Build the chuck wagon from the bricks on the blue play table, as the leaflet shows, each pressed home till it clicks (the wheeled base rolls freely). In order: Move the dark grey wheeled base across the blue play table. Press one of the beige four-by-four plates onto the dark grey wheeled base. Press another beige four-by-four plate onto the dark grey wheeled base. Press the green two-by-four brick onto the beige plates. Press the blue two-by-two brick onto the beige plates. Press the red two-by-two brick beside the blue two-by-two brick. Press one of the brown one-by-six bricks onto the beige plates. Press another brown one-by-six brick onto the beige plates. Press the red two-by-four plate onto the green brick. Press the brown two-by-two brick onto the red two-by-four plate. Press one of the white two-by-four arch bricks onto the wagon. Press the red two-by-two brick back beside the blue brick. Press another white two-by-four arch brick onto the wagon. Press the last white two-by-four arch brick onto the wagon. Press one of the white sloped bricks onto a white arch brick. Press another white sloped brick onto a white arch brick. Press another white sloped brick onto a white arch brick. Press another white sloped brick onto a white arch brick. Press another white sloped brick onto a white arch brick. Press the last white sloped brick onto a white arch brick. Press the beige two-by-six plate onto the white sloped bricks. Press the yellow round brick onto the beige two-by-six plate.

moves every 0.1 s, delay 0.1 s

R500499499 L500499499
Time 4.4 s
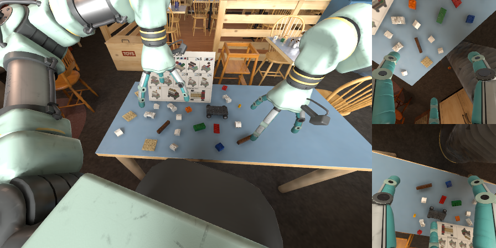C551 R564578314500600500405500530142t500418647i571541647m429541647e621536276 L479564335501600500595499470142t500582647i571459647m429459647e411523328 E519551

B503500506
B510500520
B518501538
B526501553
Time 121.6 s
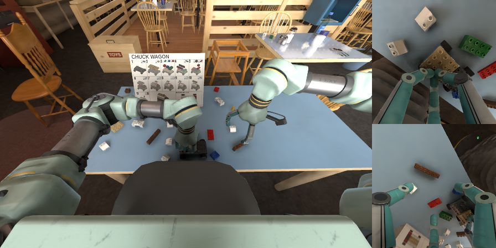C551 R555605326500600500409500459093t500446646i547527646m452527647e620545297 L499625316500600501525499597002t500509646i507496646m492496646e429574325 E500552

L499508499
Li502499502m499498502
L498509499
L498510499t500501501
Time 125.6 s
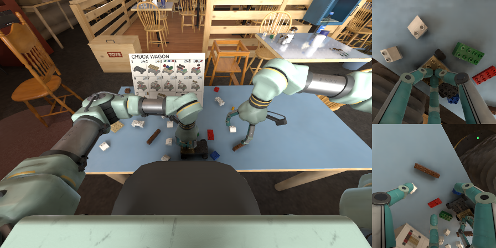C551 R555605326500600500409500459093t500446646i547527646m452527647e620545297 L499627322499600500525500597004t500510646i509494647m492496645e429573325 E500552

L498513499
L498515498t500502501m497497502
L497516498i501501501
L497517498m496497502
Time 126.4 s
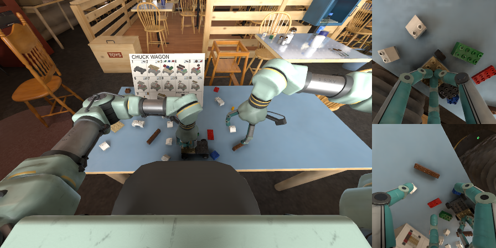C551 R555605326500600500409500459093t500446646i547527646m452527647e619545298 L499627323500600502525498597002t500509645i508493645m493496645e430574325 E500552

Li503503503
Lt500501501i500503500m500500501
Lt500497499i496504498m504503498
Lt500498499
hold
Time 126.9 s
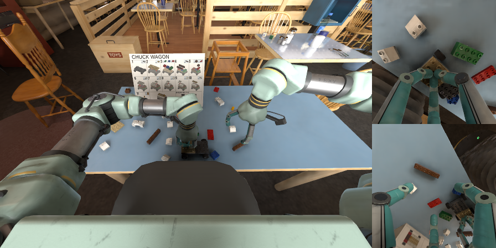C551 R555605327500600500409500459093t500446646i547527646m452527647e619545298 L500627323500600502525498597001t500509645i508493645m494496645e430574325 E500552

Lt500498500
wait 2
L495517498
L493517498
L490517498
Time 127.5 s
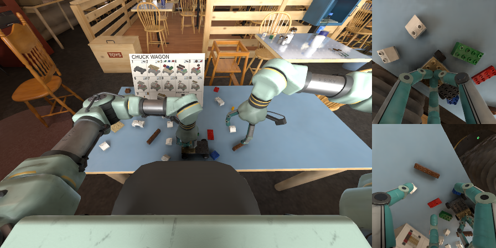C551 R555605327500600500409500459093t500446646i547527646m452527647e619545298 L499627323500600502525498597000t500508644i508493644m495496644e430574325 E500552

L488516498
L486516498
L486516498
L487516498
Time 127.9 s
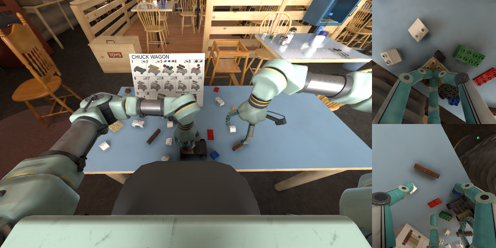C551 R555605327500600500409500459093t500446646i547527646m452527647e619545298 L497627323500600502525498597000t500508644i508493644m495496644e427574325 E500552

L488515498
L490513498
L493509497
L495504497
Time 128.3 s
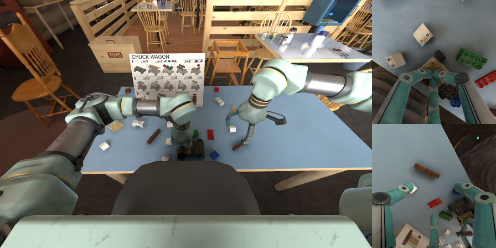C551 R555605327500600500409500459093t500446646i547527646m452527647e619545298 L494627323500600501525499597000t500508644i508493644m495496644e424574324 E500552

L496498497
L497494498i496504498
L498490498
L498489498m504502498
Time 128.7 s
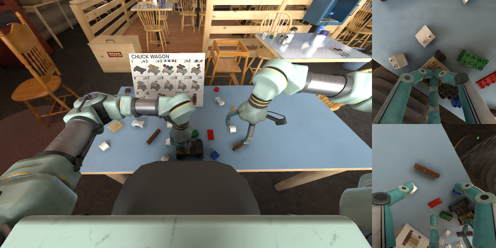C551 R555605326500600500409500459093t500446646i547527646m452527647e620545297 L493627322499600500525500597001t500509645i508494645m494497645e424573324 E500552

Li497503499m503501499
Lt500503501i502499502m497498502
L499499499
Lt500502501
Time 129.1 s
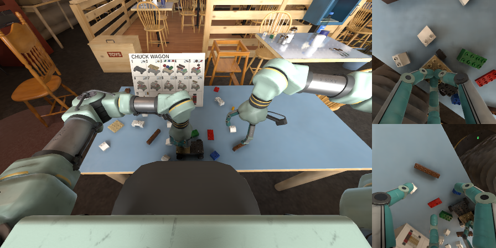C551 R555605326500600500409500459093t500446646i547527646m452527647e620545297 L493624322499600500525500597001t500509646i508495645m493496646e424571324 E500552

hold
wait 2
L499493499
L499488499
L499487499
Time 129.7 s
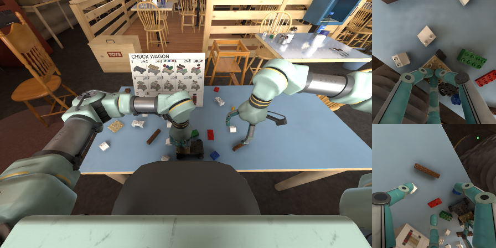C551 R555605326500600500409500459093t500446646i547527646m452527647e620545297 L493625322499600500525500597005t500511647i509495646m491495647e424571324 E500552

hold
hold
hold
hold
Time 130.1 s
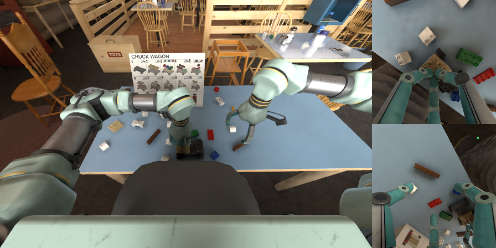C551 R555605326500600500409500459093t500446646i547527646m452527647e620545297 L493622322499600500525500597005t500511647i509495646m491495647e424569324 E500552

L491499502500502500500t500504500i504498500m496498500
L481499505500503500500t500512500i511494500m489494500
L467498510500505500500t500520500i518490500m482490500
L456497513500507500500t500523500i522488500m478487500
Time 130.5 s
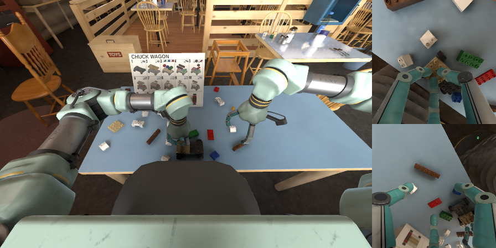C551 R555605326500600500409500459093t500446646i547527646m452527647e619545297 L490622323499600500526500596020t500519647i515491646m485491647e422569324 E500552

L447496519500509500500t500517500
L441495523500511500500
L436495524500512499500
L433496524500512499500
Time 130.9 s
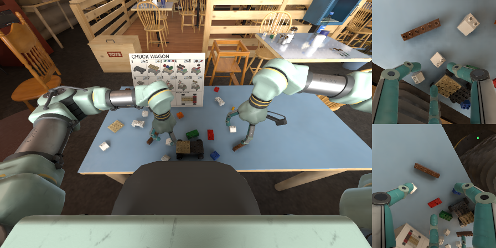C551 R555605326500600500409500459093t500446646i547527646m452527647e620545297 L474621329499600500536500593062t500539647i534481646m466480647e407565320 E500552

L432496524501512500500
L433497523501512500500
L435497523500512500500
L436496523500512500500
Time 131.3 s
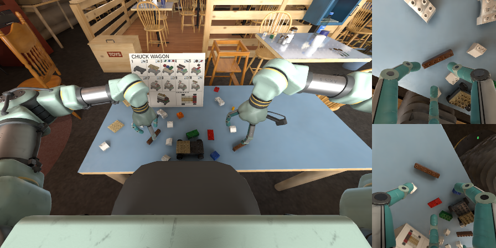C551 R555605326500600500409500459093t500446646i547527646m452527647e620545297 L454620337500600500548500588063t500540647i534481646m466480647e390560311 E500552

L436496523500512500500
L435496522500512500500
L434495522501512500500
L434496522500512500500
